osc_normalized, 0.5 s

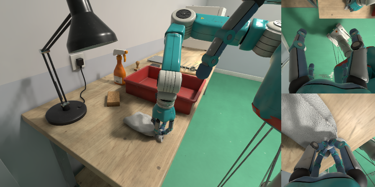R 417 -262 18, 0 -2 -100, -64 76 -2, 6, tips 0 -9 123, 10 0 123, 0 11 123, -11 0 123. L 418 -28 362, 0 0 -100, 0 -100 0, 126, tips 0 73 123, 73 0 123, 0 -73 123, -73 0 123. Camera 610 115 422, -23 -83 -50, -97 24 5

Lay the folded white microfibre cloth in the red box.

[0.036, -0.045, 0.129, 0.000, 0.000, 0.000, 1.00, 0.000, 0.000, 0.000, 0.000, 0.000, 0.009, 0.000, -0.005, 0.008, -0.003, 0.000, 0.010, 0.000, 0.000, 0.000, 0.000, 0.000, 0.000, -1.00, 0.000, 0.000, 0.000, 0.000, 0.000, 0.000, 0.000, 0.000, 0.000, 0.000, 0.000, 0.000]
